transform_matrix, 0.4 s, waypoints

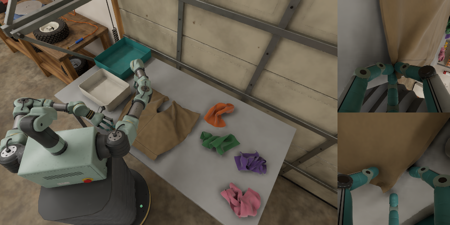R 679 -337 839, 10 -3 -99, 69 72 5, 62, tips 0 -39 147, 34 20 147, -34 19 146. L 326 -115 855, -30 -68 -67, 25 -73 63, 1, tips 0 10 145, 5 -6 143, -5 -6 143. Base. Camera -349 -391 1959, 55 -8 -83, -16 -99 0
right matrix: -0.712 0.694 0.104 0.679 0.695 0.718 -0.033 -0.337 -0.098 0.049 -0.994 0.839; gripper: 0.062; thumb: 0.000 -0.039 0.147; index: 0.034 0.020 0.147; middle: -0.034 0.019 0.146
left matrix: 0.920 0.249 -0.301 0.326 -0.024 -0.732 -0.681 -0.115 -0.390 0.634 -0.668 0.855; gripper: 0.001; thumb: 0.000 0.010 0.145; index: 0.005 -0.006 0.143; middle: -0.005 -0.006 0.143
base: 0.000 0.000 0.000

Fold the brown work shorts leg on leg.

right matrix: -0.712 0.694 0.105 0.678 0.695 0.718 -0.032 -0.337 -0.097 0.050 -0.994 0.838; gripper: 0.046; thumb: 0.000 -0.029 0.147; index: 0.026 0.015 0.147; middle: -0.027 0.015 0.146
left matrix: 0.920 0.250 -0.301 0.327 -0.024 -0.733 -0.680 -0.115 -0.390 0.633 -0.668 0.855; gripper: 0.000; thumb: 0.000 0.000 0.140; index: -0.002 0.001 0.137; middle: 0.002 0.001 0.137
